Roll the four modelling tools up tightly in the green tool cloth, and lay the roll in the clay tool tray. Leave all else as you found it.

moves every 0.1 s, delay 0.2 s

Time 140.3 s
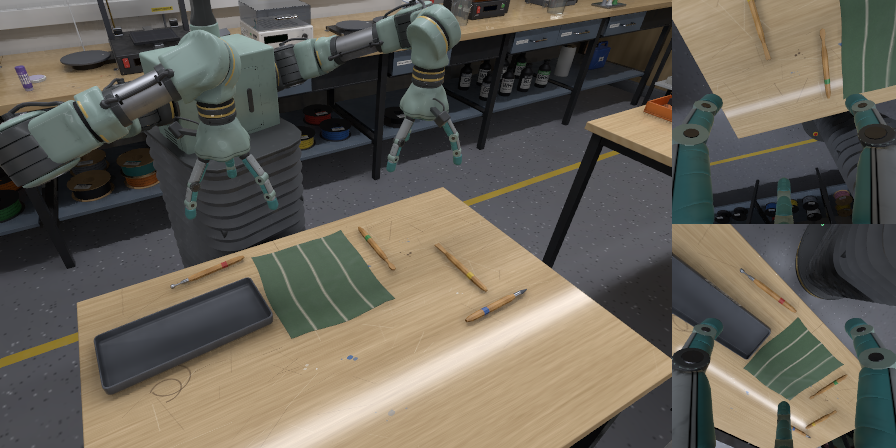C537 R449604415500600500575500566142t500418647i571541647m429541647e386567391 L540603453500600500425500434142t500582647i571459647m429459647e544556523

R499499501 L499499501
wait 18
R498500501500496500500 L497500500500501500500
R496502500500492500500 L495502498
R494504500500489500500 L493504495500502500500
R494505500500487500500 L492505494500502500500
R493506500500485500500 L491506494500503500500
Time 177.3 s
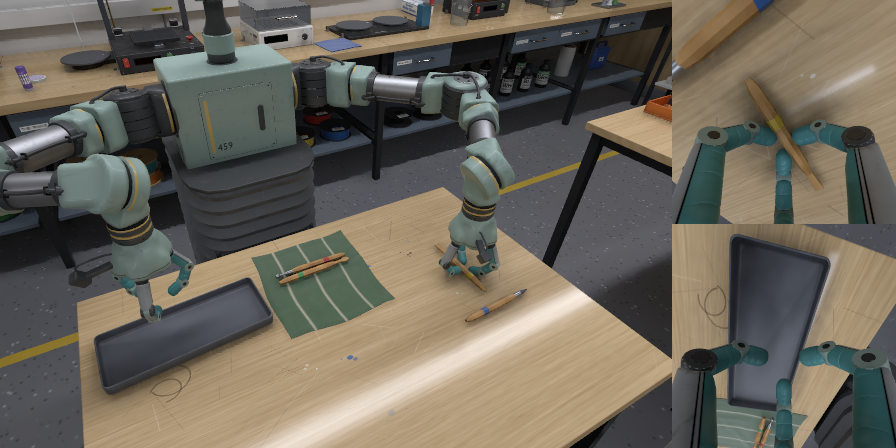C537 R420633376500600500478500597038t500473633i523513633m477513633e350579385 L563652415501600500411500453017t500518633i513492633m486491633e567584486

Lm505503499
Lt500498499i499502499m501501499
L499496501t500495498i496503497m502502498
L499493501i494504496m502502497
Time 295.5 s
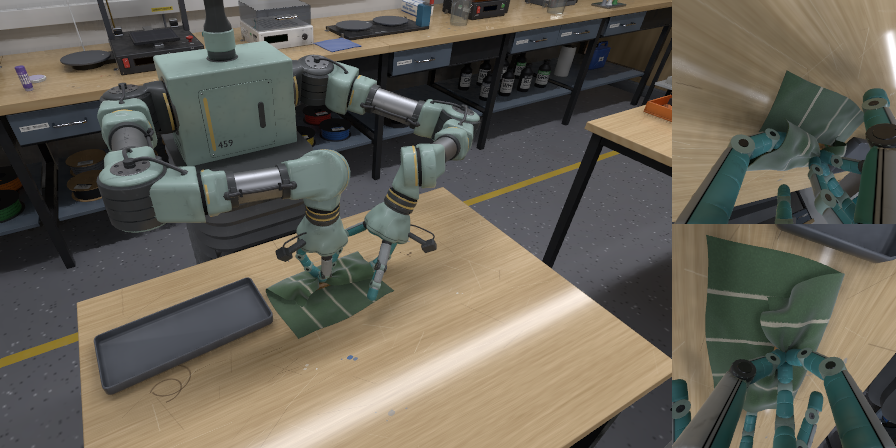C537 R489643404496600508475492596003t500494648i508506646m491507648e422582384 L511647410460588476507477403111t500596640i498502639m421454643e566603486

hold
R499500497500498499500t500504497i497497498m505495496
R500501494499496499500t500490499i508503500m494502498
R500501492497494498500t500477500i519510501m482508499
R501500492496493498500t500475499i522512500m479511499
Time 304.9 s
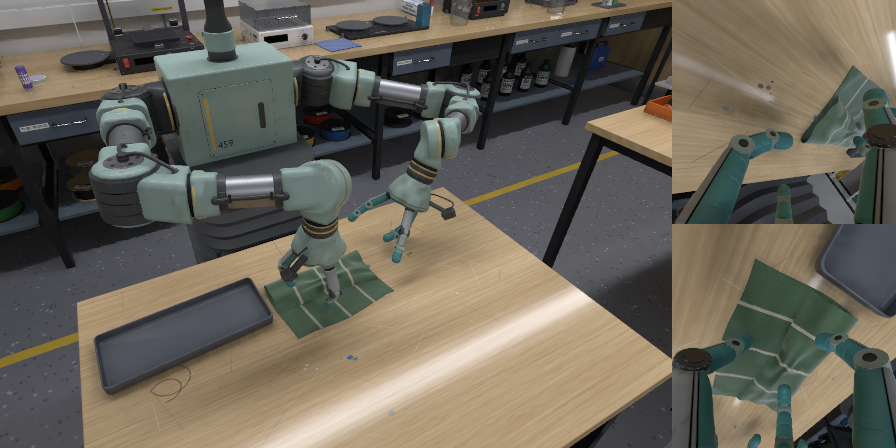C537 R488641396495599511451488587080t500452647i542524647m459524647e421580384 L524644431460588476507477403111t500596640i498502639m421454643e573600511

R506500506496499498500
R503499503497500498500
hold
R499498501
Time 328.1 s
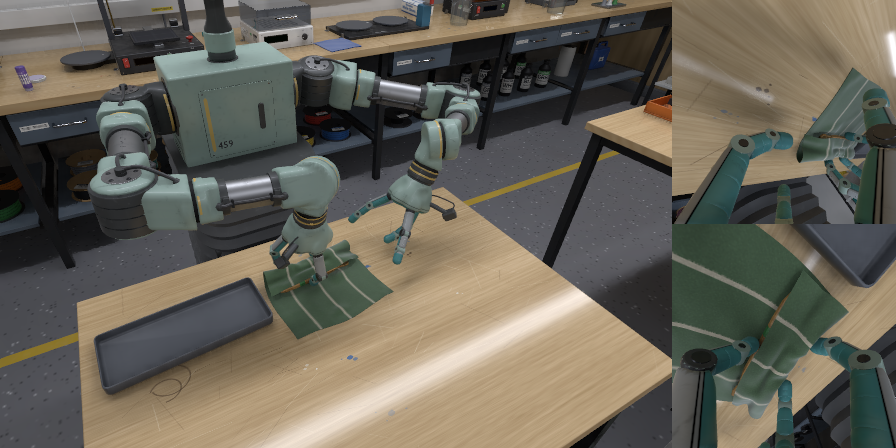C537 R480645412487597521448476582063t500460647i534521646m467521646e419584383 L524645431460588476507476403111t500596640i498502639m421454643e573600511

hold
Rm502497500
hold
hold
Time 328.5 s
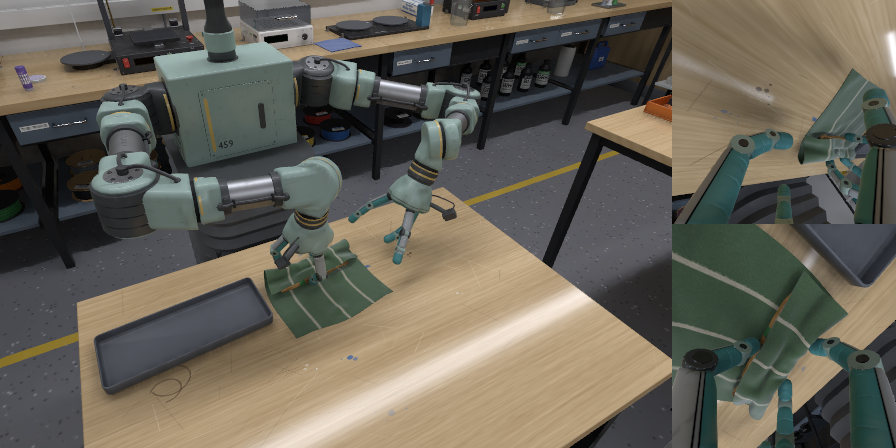C537 R480645412486597522448474582060t500461646i533521646m469520646e419584383 L524645431460588476507476403111t500596640i498502639m421454643e573600511

Ri498497500
hold
Rt500505500
hold
Rm503497499
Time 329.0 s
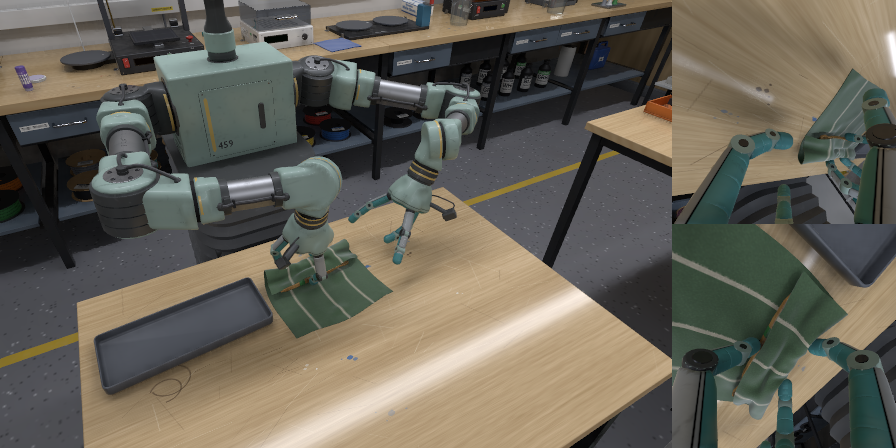C537 R480645412486597522448474581060t500461646i532520646m469520646e419584383 L524645431460588476507476403111t500596640i498502639m421454643e573600511

Rt500505499i497497499m503496499
R498499501502500501500
R499498500504500502500
R500497499504500502500t500504500i498498500m502498500
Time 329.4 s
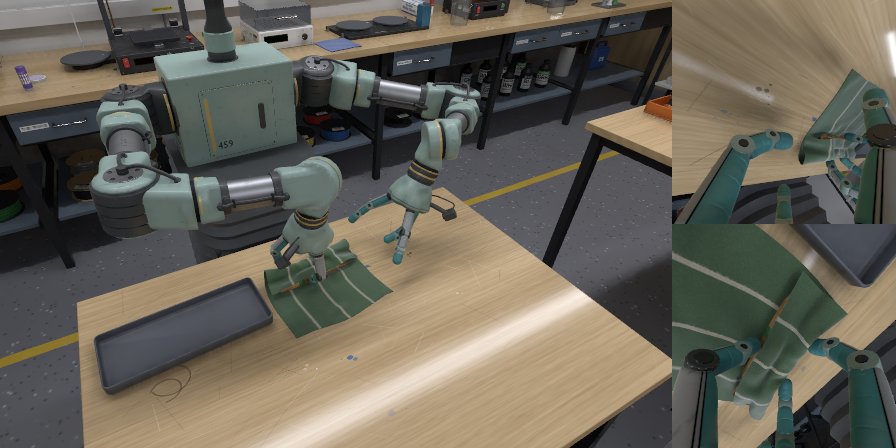C537 R480645412486596523448473581054t500465646i531519646m470518646e419584383 L524645431460588476507476403111t500596640i498502639m421454643e573600511

R500497499504500502500t500503500i498498500m502499500
R499497499504500502500t500503500m502499500
R499498499504500503500t500503500i498498500m503499500
R500498499504500503500i498499500m503498500
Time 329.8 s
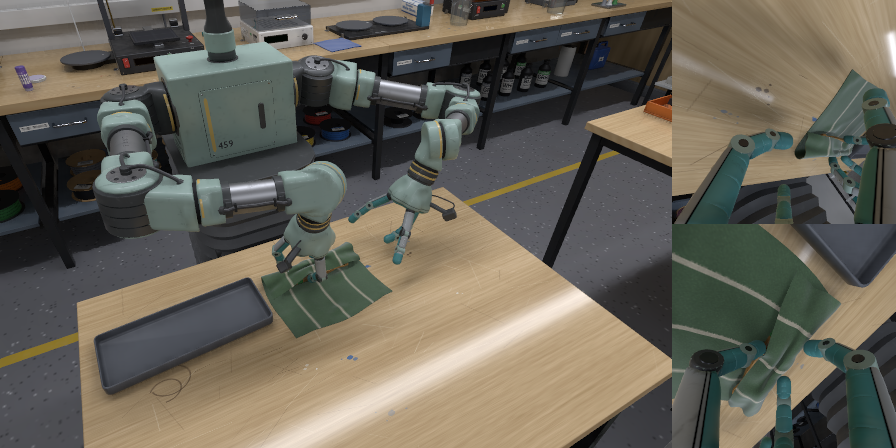C537 R480644411483595528449467580048t500469646i528517646m472516645e420584383 L524645431460588476507476403111t500596640i498502639m421454643e573600511

R500498499504500502500t500502500i498499500
R500498499503500502500t500502500i497499500m502498500
R499498499503500502500t500502500m502499500
R500498499503500502500t500502500i498498500m502499500
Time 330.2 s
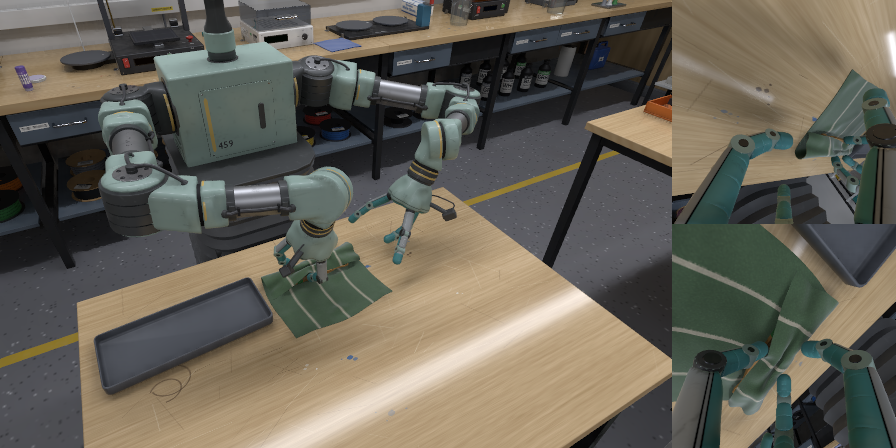C537 R480644411480592533450462578042t500471646i526515645m475514645e422584384 L524645431460588476507476403111t500596640i498502639m421454643e573600511

R500498499504500502500t500503500i498498500m502499500
R500498499503500502500m502499500
R499498499503500502500t500502500i498499500m502499500
R499498499503500502500t500502500i498499500m502499500
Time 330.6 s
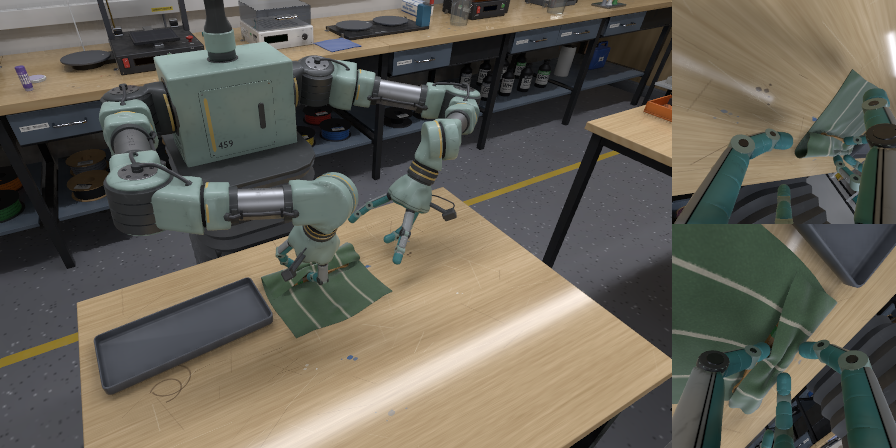C537 R481644410477590537452457576037t500474646i524513645m477513645e424584385 L524645431460588476507476403111t500596640i498502639m421454643e573600511

R499498499503500502500i498499500m502499500
Rt500502500i498499500m502499500
R500498499502500501500t500498500i500501501m498501501
R500499499502500501500i501501501m498501501
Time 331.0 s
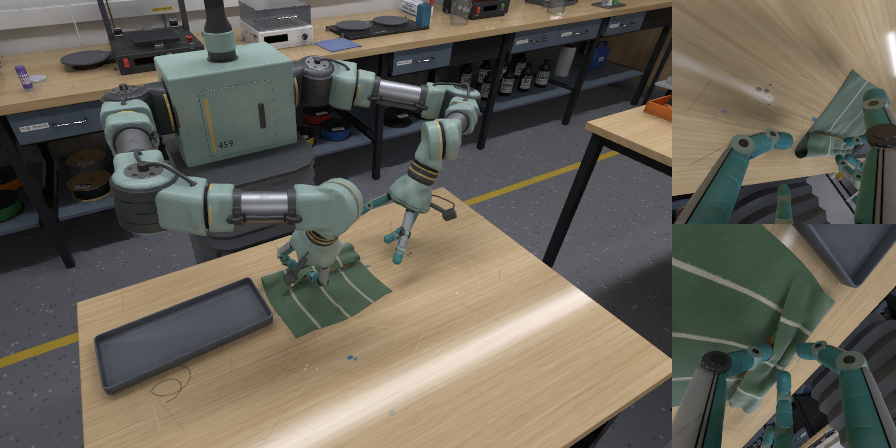C537 R481643410475588540453453574032t500476646i522512645m480512645e425584385 L524645431460588476507476403111t500596640i498502639m421454643e573600511

R500499499502500501500
R499499500
R498499501501500500500
hold
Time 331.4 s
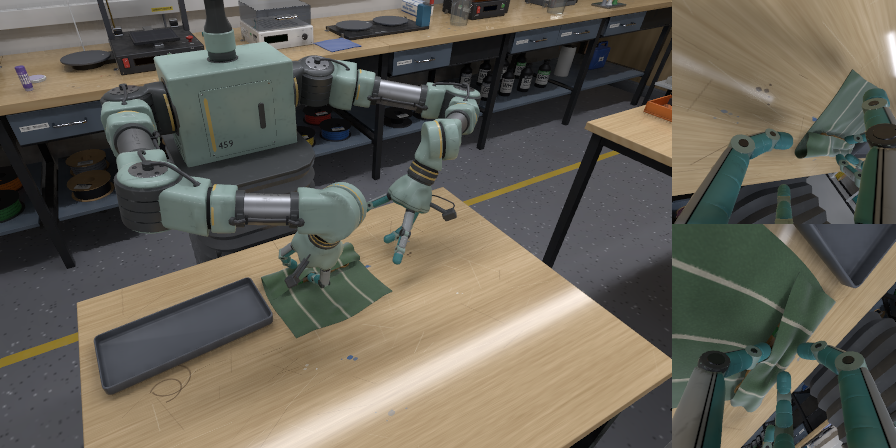C537 R481643410474587542453451573035t500474646i522513646m478513646e426584386 L524645431460588476507476403111t500596640i498502639m421454643e573600511

hold
hold
R499497500
R499495500
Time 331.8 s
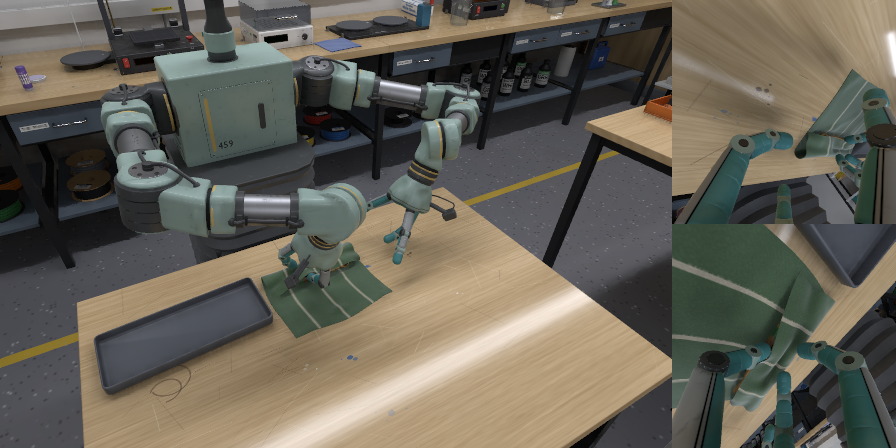C537 R481643410474587542453450573036t500474646i522513646m478513646e426584386 L524645431460588476507476403111t500596640i498502639m421454643e573600511

R499495500
hold
hold
hold
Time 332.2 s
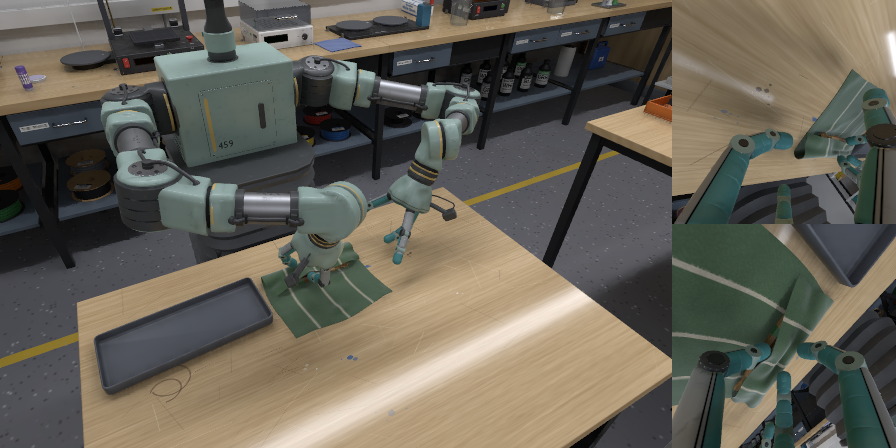C537 R481642409474587542453450573036t500474646i522513646m478513646e426584386 L524645431460588476507476403111t500596640i498502639m421454643e573600511

R498499502498500499500t500491500i508505500m492505500
R497499504496500498500t500483500i515508500m485509500
R494500506493500496500
R493501509490500494500t500491500i509505500
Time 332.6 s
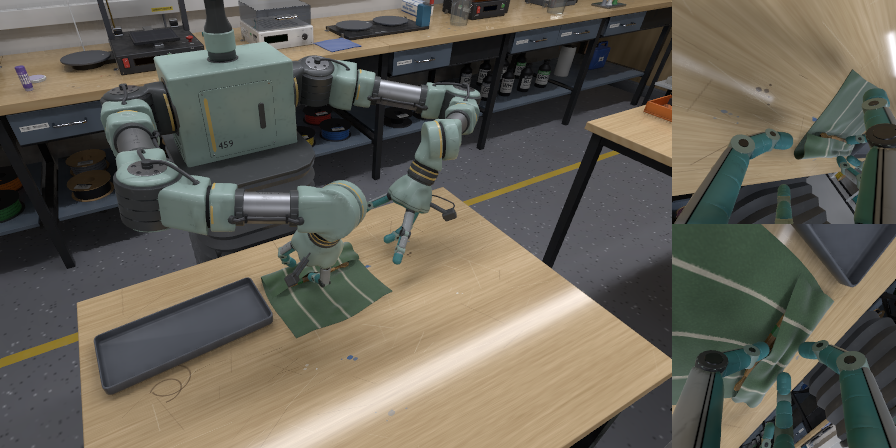C537 R481642410475588540453452574051t500466646i528517646m472516647e425584386 L524645431460588476507476403111t500596640i498502639m421454643e573600511

R493502509489500493500
R495503508490500493500
R496504505491500493500
R497504504491500494500
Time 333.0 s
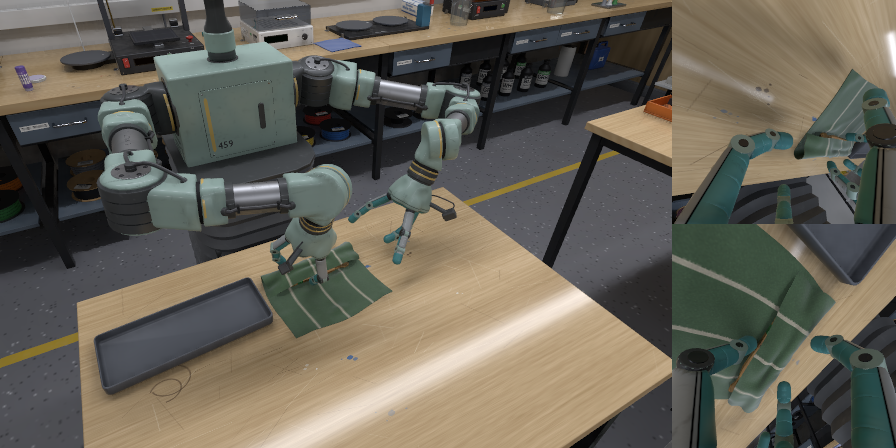C537 R479643412482594529449466579070t500457646i537521646m463521646e420584383 L524644431460588476507476403111t500596640i498502639m421454643e573600511

R497504503491500494500
R498503502492500495500
R498501501494500496500
hold
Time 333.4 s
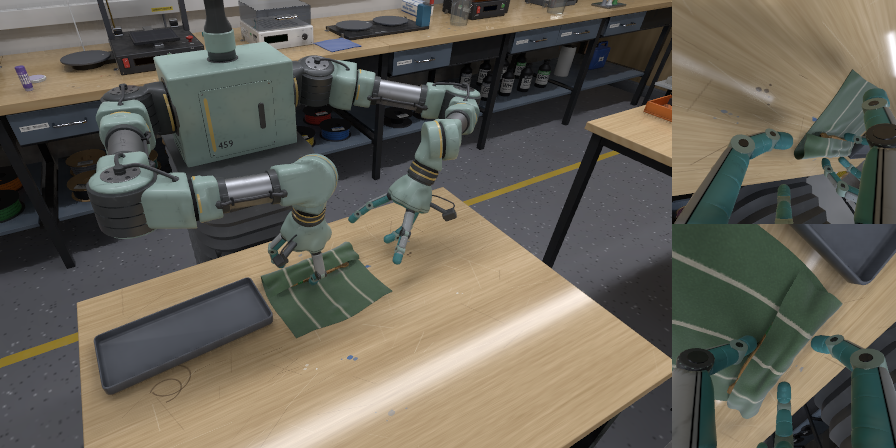C537 R479646413489598517447479582070t500457646i537521646m463522646e418584382 L524645431460588476507476403111t500596640i498502639m421454643e573600511

hold
hold
R499499500501500500500t500508500i493496500m507496500
R500499499501500501500t500512500i490494500m510494500
R500499499502500501500t500502500i499499500m501499500
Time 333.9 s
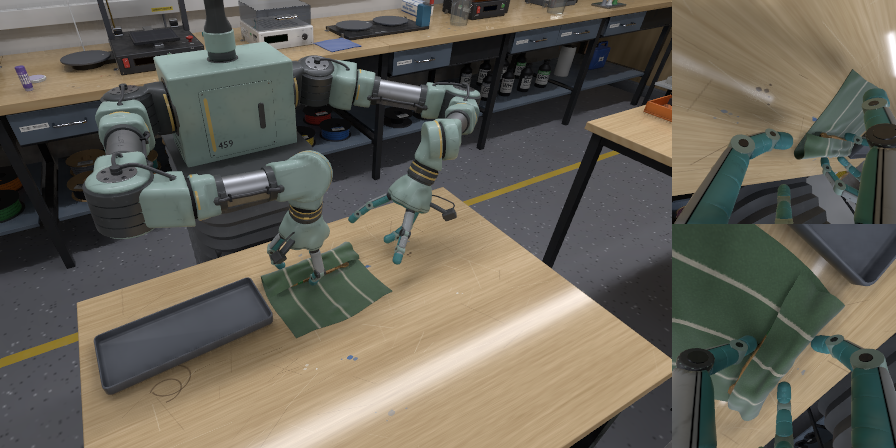C537 R479646413491598515447482583070t500457646i537521646m463521646e417584382 L524645431460588476507476403111t500596640i498502639m421454643e573600511

R500499498t500503499i495497499m505497499
R500499498502500501500t500503499i495497499m505497499
R501499497502500502500
R501499497503500502500
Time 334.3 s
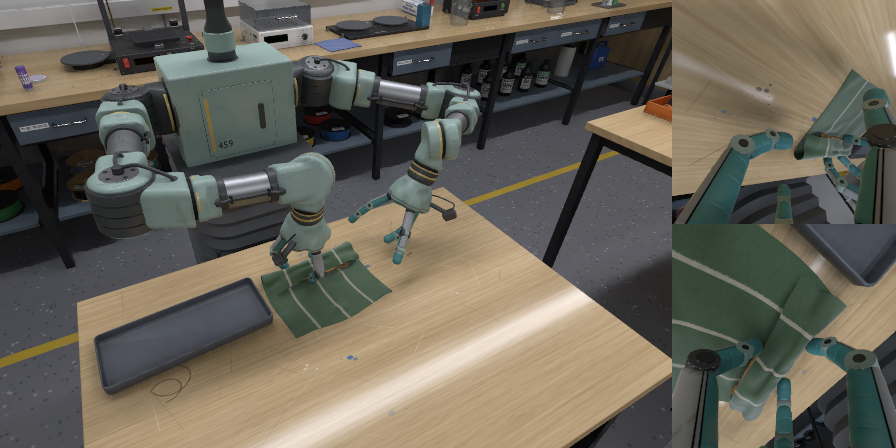C537 R479646412490598517447480583055t500464646i531517646m470518646e418584382 L524645431460588476507476403111t500596640i498502639m421454643e573600511

R501499496503500502500t500502501i498499500m502499500
R500499497t500502500i498499500m502499500
R500499499t500502500i498499500
Rt500503500i497498500m502499500
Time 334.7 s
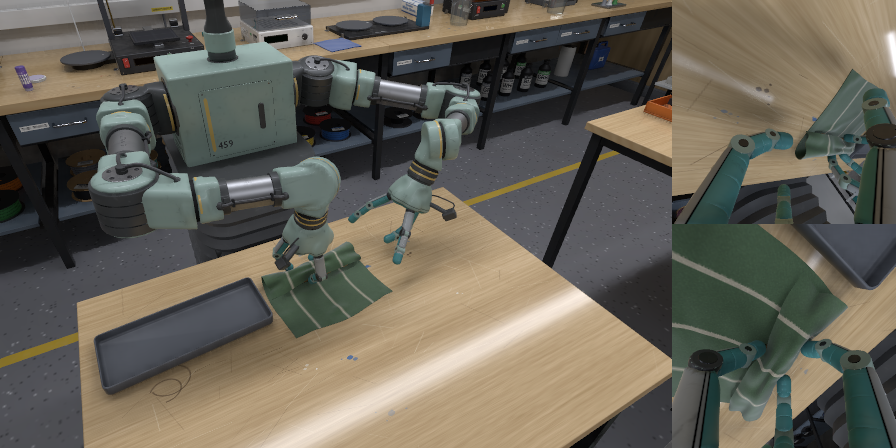C537 R480646411487597521448476582045t500469646i526515646m474515646e419584383 L524645431460588476507476403111t500596640i498502639m421454643e573600511

Rm502499500
hold
Rt500501500
hold
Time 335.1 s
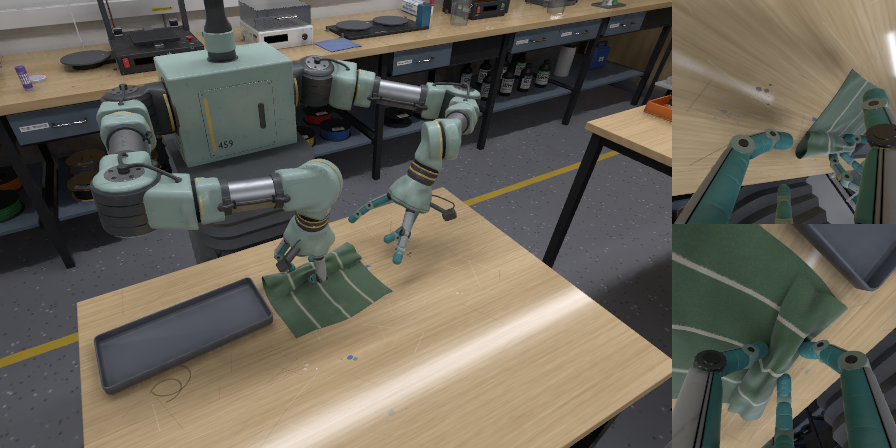C537 R480646411487597521448475582039t500472646i523513646m476514646e419584383 L524645431460588476507476403111t500596640i498502639m421454643e573600511

hold
hold
hold
Ri501500500
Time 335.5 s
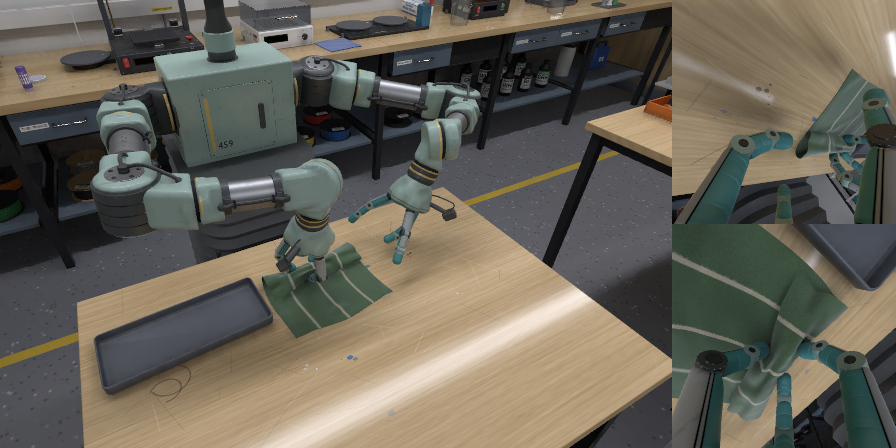C537 R480646411487597521448475582038t500472646i523513646m477514646e419584383 L524645431460588476507476403111t500596640i498502639m421454643e573600511

Rm499500500
Ri501501500
R499498500t500497501i503502501m497501501
R499496500t500494501i506504501m494503501
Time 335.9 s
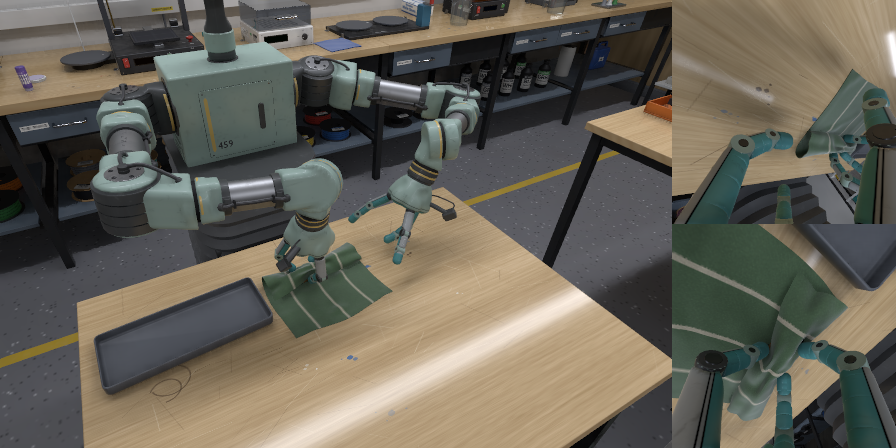C537 R480646411487597521448475582039t500472646i523513646m477514646e419584383 L524645431460588476507476403111t500596640i498502639m421454643e573600511

R499493501t500493501i507504501m493504501
R498489501t500495500
R498487501
R498487500
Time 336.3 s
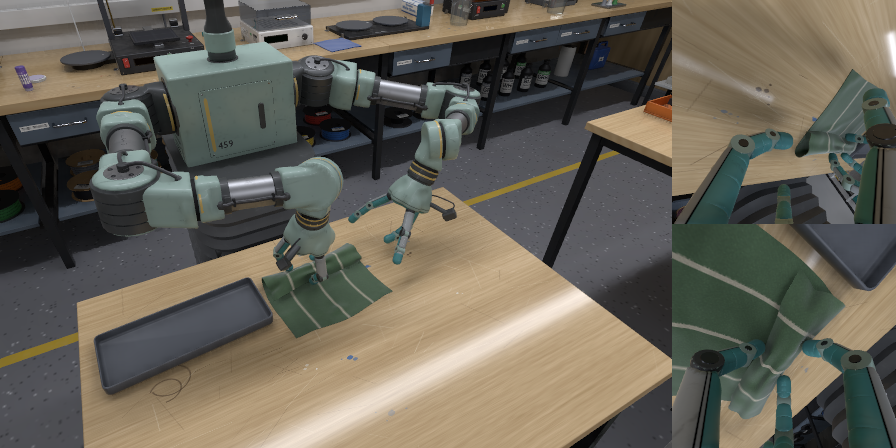C537 R481644411487597521448475582053t500465647i530517647m471517647e419583383 L524645431460588476507476403111t500596640i498502639m421454643e573600511

Rt500499500
hold
R499498501
hold
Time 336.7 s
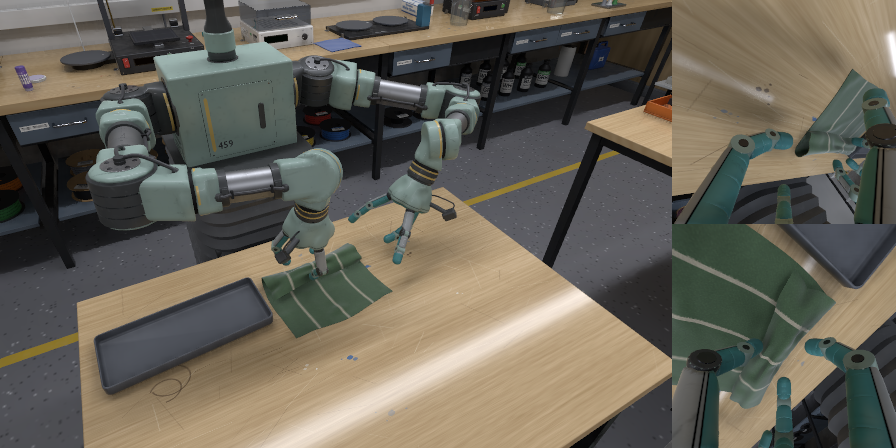C537 R480641411487597521448475582055t500464647i531518647m470518647e419580383 L524645431460588476507476403111t500596640i498502639m421454643e573600511

hold
R499497498500501499500t500506500i495497500m505497500 L498497497501497500500t500480507i521488508m513508504
R499496496500502499500t500512500i489494500m511494500 L497496495502495500500t500474507m518511504
R498494494499504499500t500512500i489494500 L497494492503493499500t500477505i518489506
R498494493499504499500t500504499i495497499m505497499 L497494492504492499500t500481501i508495502m512507501
R499493492499504498500t500511496i487492494m513492494 L497493491504491499500t500483500m511506500
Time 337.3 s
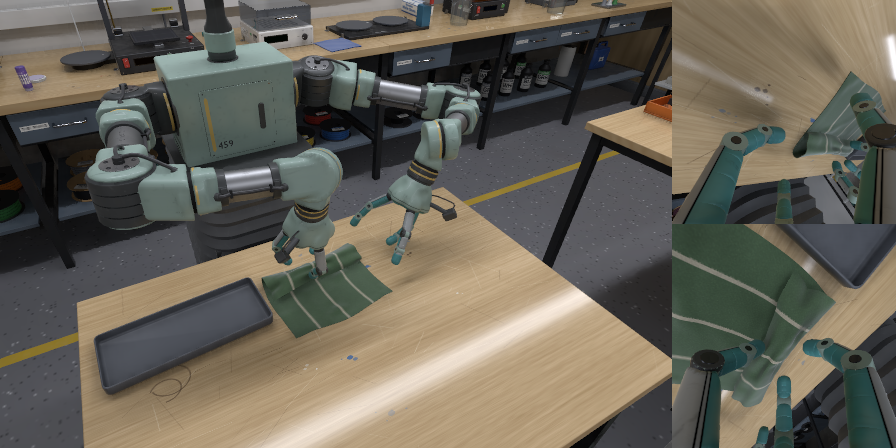C537 R481640410488597521449476583040t500472647i524514647m476514647e418580383 L524644430461589475511478403095t500575647i514492645m435463646e572600508

R499493491499505498500t500503499i496498499m504498499 L497493490504490499500t500483499m511506500
R499493490499505498500t500509497i490494496m510494496 L496492489505489499500t500485499m510506500
R499495489499506498500t500497502i504502503m496503503 L495493488505488499500t500488500m510506500
R499496488499506498500t500501500i498499500m502499500 L495493487505488499500t500488500m510506500
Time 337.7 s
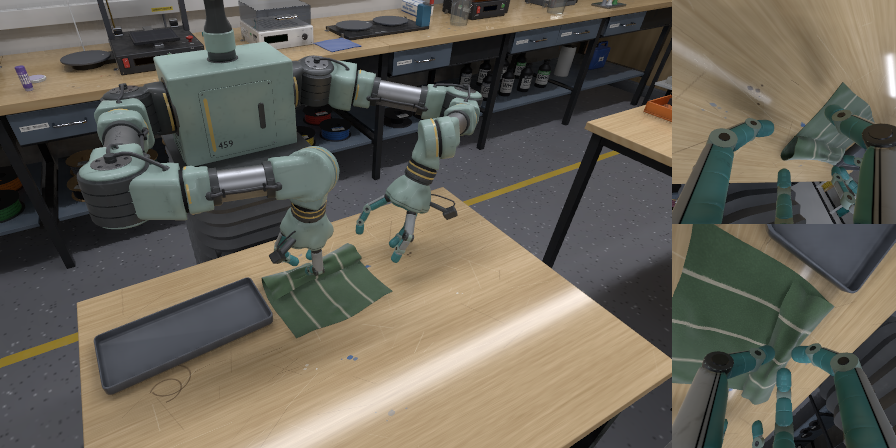C537 R481638406491598520454478586020t500481645i515509644m485509644e416579382 L524642426465590476523483404075t500554647i519489646m448470647e572598503

R499497488499506497500t500496502i506503503m494503503 L495494486505487499500t500488500m510506500
R499498488498506497500 L494494486506487499500t500488500m510506500
R500499487498506497500 L494495486506486499500t500488500m511506500
R500500486498507498500 L492495485506486499500t500488500m511506500
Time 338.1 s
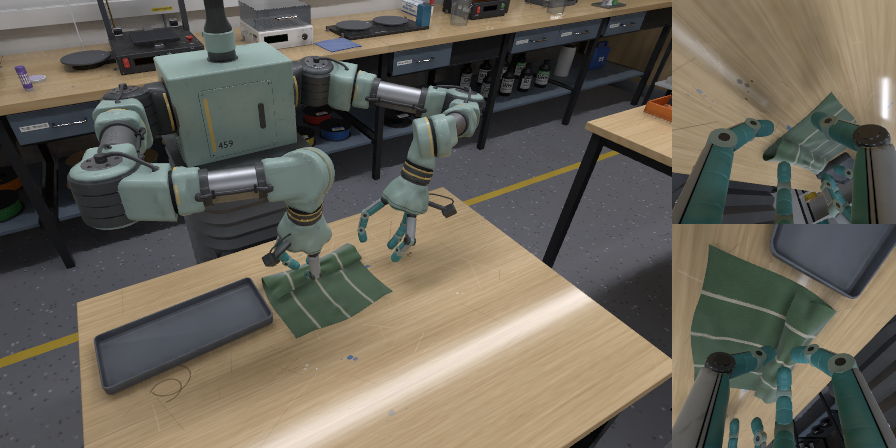C537 R481637402496598520460480589022t500480646i516509646m484509646e413579381 L522640421470592477538489408055t500539647i519489647m460477647e570597496

R500501486499507498500i501501500 L492497485506486499500t500489500m511506500
R500501486499507498500 L492498485506486499500t500495500m511506500
R500501486499507497500 L492499485506486499500t500496500m510506500
R500501486498507497500 L491498485506486499500t500495498i493504497m506503498
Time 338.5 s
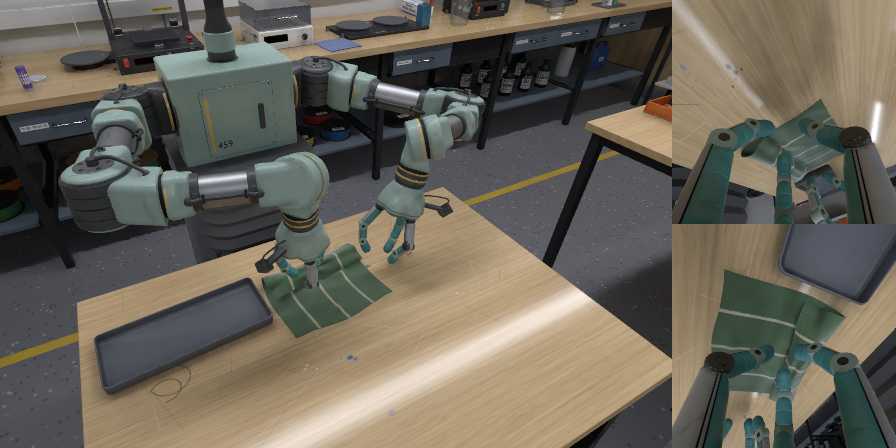C537 R482638396500598518467483593027t500479646i519511647m481510646e411580380 L520639415474595480554496416036t500524647i519489647m472484647e568596487

R499502486498507497500 L491499485506486499500t500498500i500499500m503501500
R499502486498507498500 L491499485506486499500t500498499i497502499m504502499
R500502486499506498500 L492499485505486499500t500494498i493504497m509506497
R500503487499506497500 L492500486505487499500t500501501i502499501m501501501
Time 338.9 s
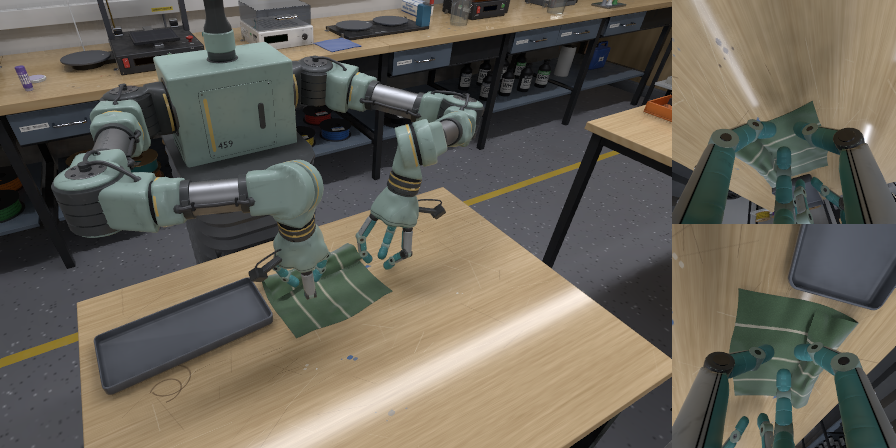C537 R482638391505599516476486596027t500479646i519511646m481510646e408581380 L518639409479596483568502427026t500521646i516490645m480488646e564595478

R500503488499506497500 L492501487505487499500m498499501
R500504490498506498500 L492503488506487499500
R500505491498506498500 L493504489505488499500i503498501
R500507492498506498500 L495505490504490499500
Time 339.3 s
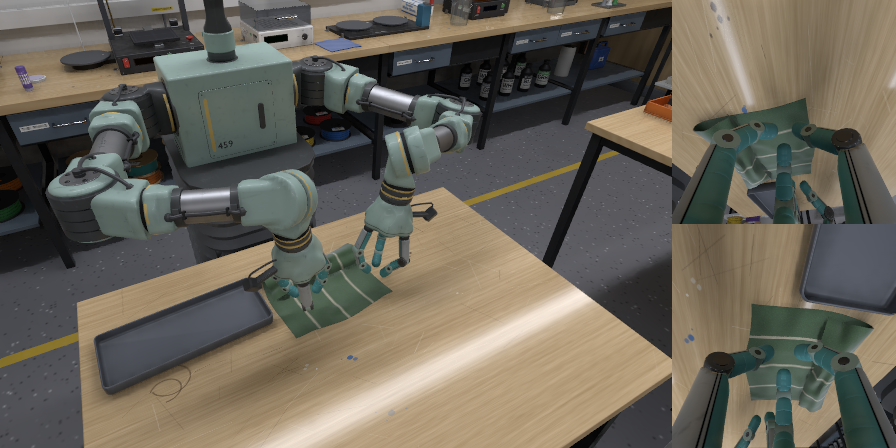C537 R483640385509599514483488598027t500479646i519511646m481510646e406583379 L515640404482598487580506441025t500521647i517490646m482490646e560594471

R500507494499505498500 L495506492503491499500
R501507495499505498500 L495507494503494499500
R500507495499504498500 L496508495
R500506496499504498500 L497507496
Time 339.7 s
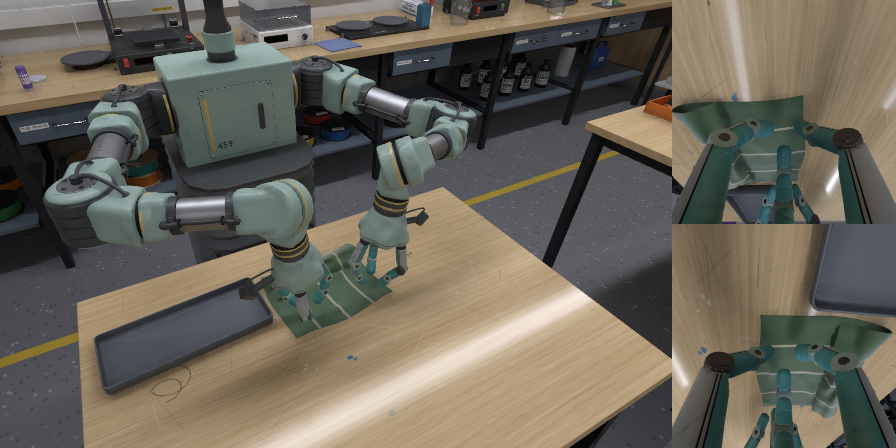C537 R483643382512599511490490599027t500479646i519511646m481510646e405586379 L513642400485598490587508452028t500522647i519489647m481489646e556595466

R500505497499503499500 L497506497
R500503499499502499500
hold
hold
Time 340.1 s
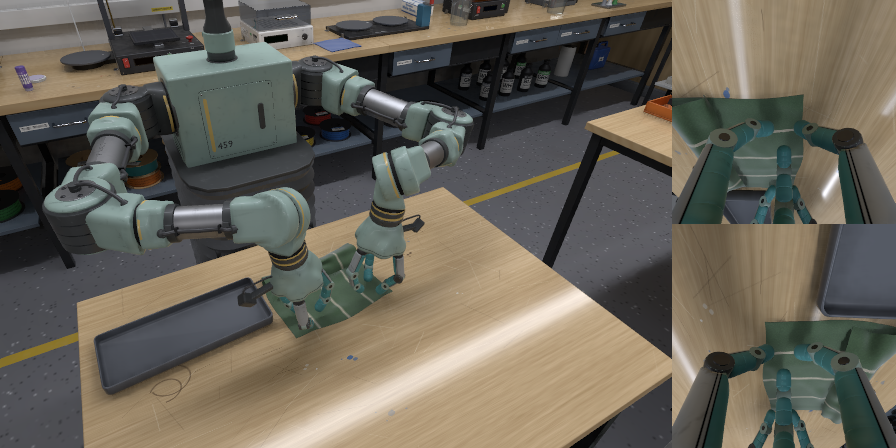C537 R484646380515598510494491599027t500479646i519511646m481510646e404588379 L512645398486599491588509453028t500522647i519489647m481489646e555596464

hold
hold
R499501501 L499501501
R499503502 L498503502
R499505502 L498505502
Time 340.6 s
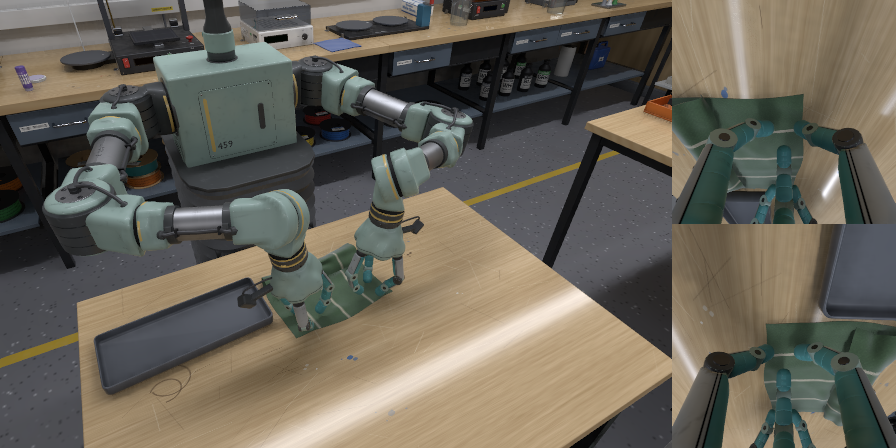C537 R484646380515598509495491599027t500479646i519511646m481510646e404588379 L512646398486599491588509453028t500522647i519489647m481489646e555596464

R499504502 L499504501
R499503501 L499503501
L499502501
R499501501t500499501
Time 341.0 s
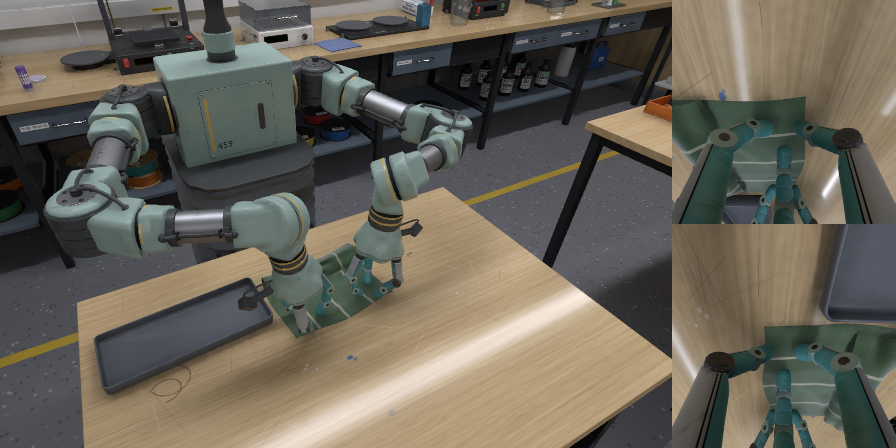C537 R484648381515598509495492599027t500479646i519511646m481510646e404589379 L512648398486599491588509453028t500522647i519489647m481489646e555598464

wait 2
R498501501t500504500i496498500m504498500 L500501501t500495500i496503500m504502500
R497501500 L501501502
R497502500t500504500i496497500m504498500 Lt500495500i496503500m504502500
R497501500t500504500i496497500m504498500 L501501502t500495500i496503500m504503500
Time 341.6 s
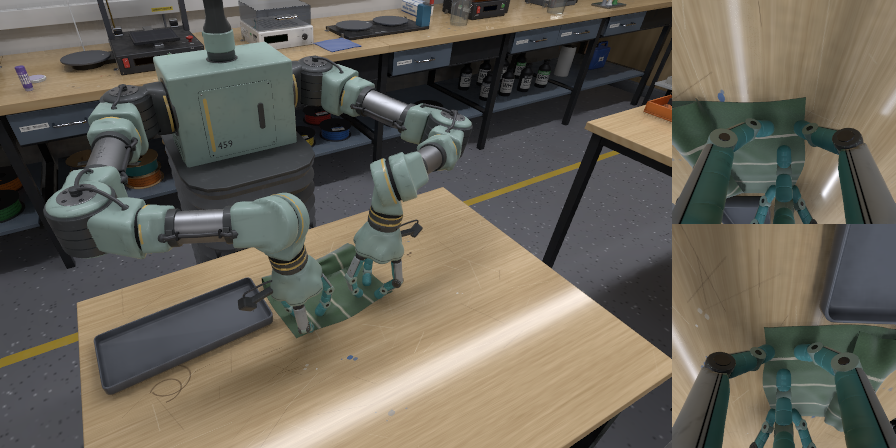C537 R483648380515598509495492600024t500481646i517511646m483510647e404589378 L512648398486599491588508453024t500519647i517490647m482490647e555598465

Rt500503501m504498500 L501501502t500495500i496503500m504503500
R497501500t500503501i497497500m504498500 L501501503t500495500i496503500m504503500
Rt500503501i497497500m505497500 Lt500495500i496503500m505502500
R497501500t500504500i496497500m505497500 L500501502t500496500i496502500m505502500
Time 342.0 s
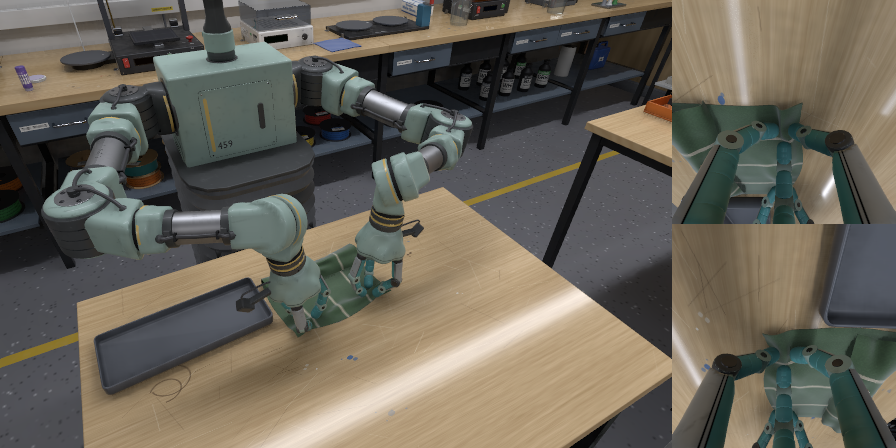C537 R483648380515598509495492600013t500487646i513508646m487507647e403590378 L513648399486599491588508453012t500513646i512493646m487493647e556598465

Rt500504500i496497500m505497500 L500501502t500496500i496503500m505502500
R498502501t500505500i496497500m505497500 Lt500495500i496503500m505503500
Rt500505500i495496500m505497500 L500501502t500495500i496504500m506504499
Rt500499500i496495500m505497500 Li500502499m507504498
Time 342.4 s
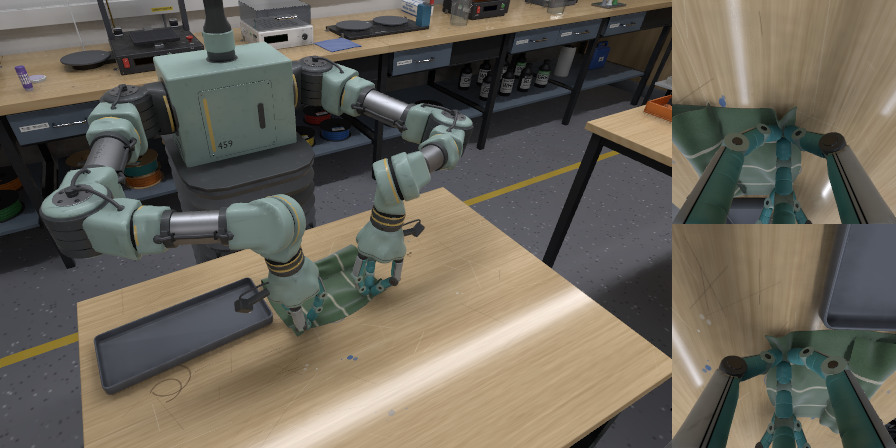C537 R482648380515598509494492600005t500490647i509508647m492504647e403589378 L513648399486599491588508453004t500509647i508494647m491494648e556598466

Ri495495499m507497499 Lt500499499m507504499
Rt500503499i497496498m505498497 Lm507504499
Rt500508497i493495495m509496494 Lt500494497i494505497m504503497
Rt500511495i490493492m513494491 Lt500491496i490507495m507505494
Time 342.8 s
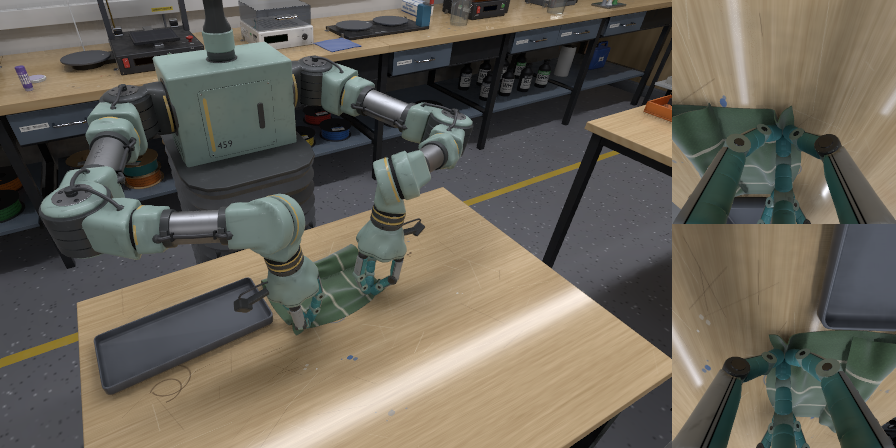C537 R482648380515598509494492599001t500490647i506505648m494502649e403589378 L513648399486599490588508453000t500508648i509493647m495496648e556598466

Lt500489495i487509493m509506492
Ri490492493 Lt500489495
hold
R499500501 L499501501
R499496502 L498496502
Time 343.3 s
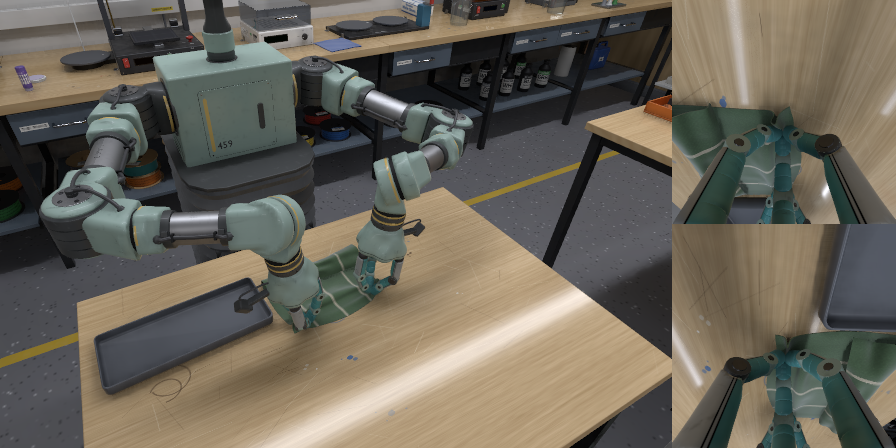C537 R482648380515598509494492600000t500493646i506506647m495502648e403590378 L513648399486599491588508453000t500507648i508493647m497497646e556598466

R498491503 L497491503
R498487505t500508497i491493495m511494494 L497487504
R497485506t500505498i494494497m508496496 L497485505499500500500t500492496i491507495m506505496
R496486506499500499500i495495497m506497496 L496485507t500494497i493506497m504504498
R495487506m506497496 L495486507498500499500i493506496
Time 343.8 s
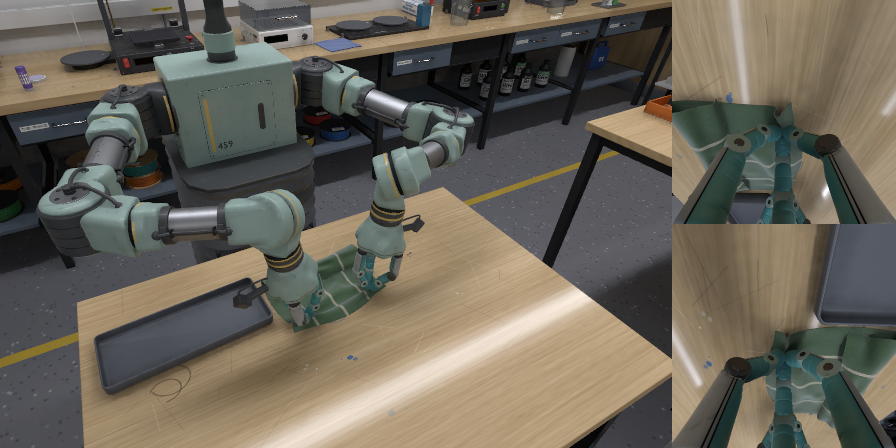C537 R482645381515598509495491599000t500493647i506506647m495502648e402587378 L513645400486599491588508453000t500507648i508494648m497497646e556596466

R494488507499500499500 L495488508t500493497
R495488508 L495488508499500499500
R495488509499500499500i495496497m508495496 L495488509
R495488509t500506497i493495496m509495495 L494489509499500499500
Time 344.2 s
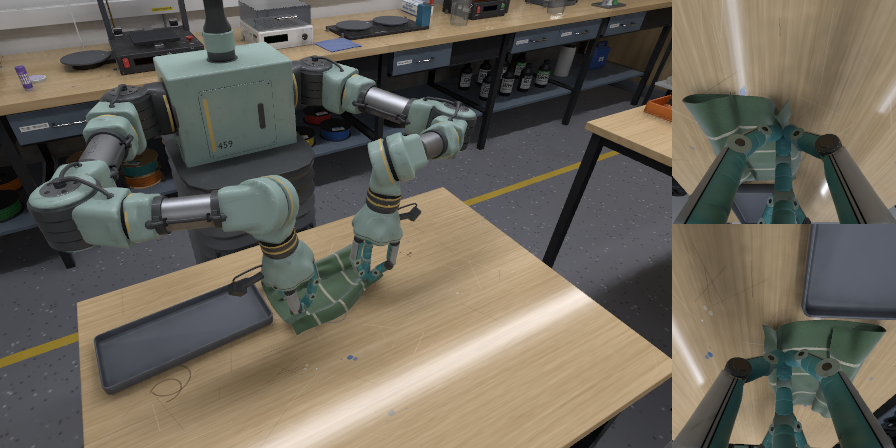C537 R480640383516598508495493600000t500493647i506505647m494503648e400585378 L511640403487598489588507453000t500508648i508494648m495496647e558593467

R494489509498500499500t500507497m510494494 L493490509
R493490510t500508496i491494495m511494493 L493491510498500499500
R493491510498500499500t500509496i490494494m512493493 L493491510
R493491511t500509495m512493492 L493491511498500499500
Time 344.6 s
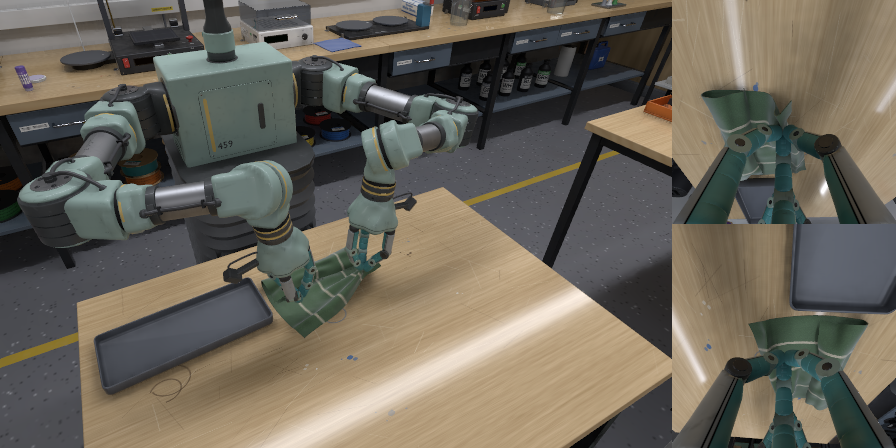C537 R478637386517598506495495600000t500493647i506504647m494503648e398583378 L509637406488598487588505453000t500508648i508494648m495496647e558592468

R493492512498500499500 L493492511498500499500
R492493512498500499500 L493493512498500499500
R492495512498500499500i490493494 L493495512498500499500
R492495512498500499500 L492496512498500499500
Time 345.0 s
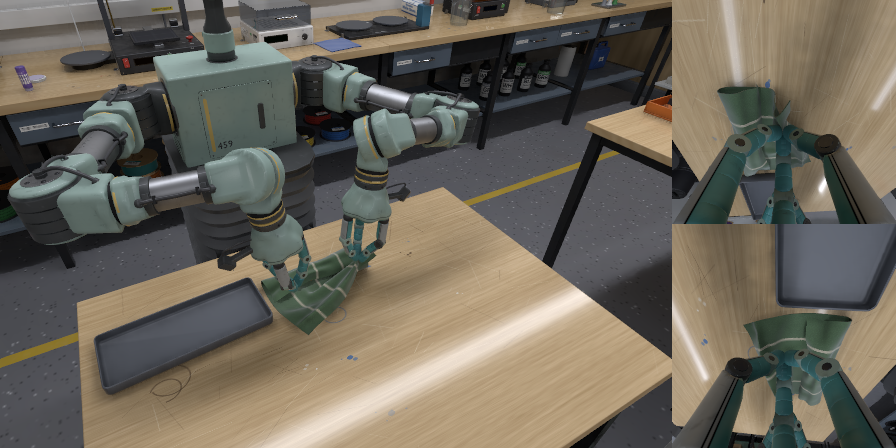C537 R476634390519598504494497600000t500493647i506504647m494503648e395582377 L507634410489598485588503453000t500507648i508494648m495497647e559591469

R492496512498500499500 L492496511498500499500
R493497512 L492497511499500499500
R495498508499500499500 L495497508499500499500
hold
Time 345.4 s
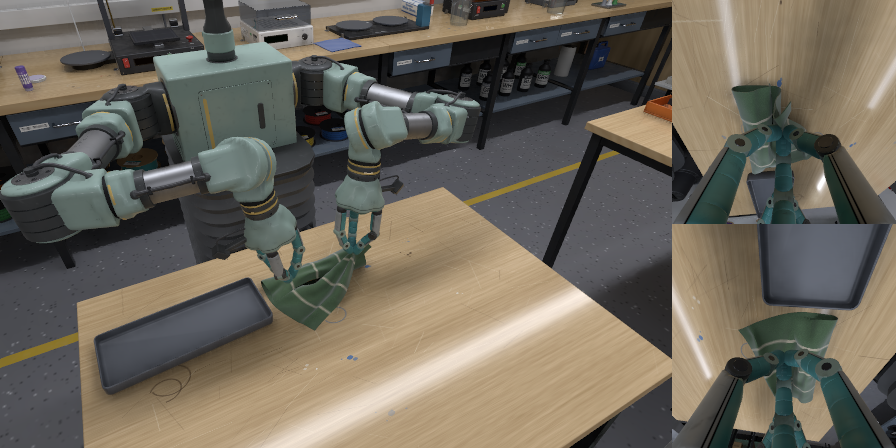C537 R473633394520598501495500600000t500493647i506504647m494503648e393581377 L504633414490598482588500453000t500508648i508494648m495496647e560590470

hold
L499499501
hold
hold
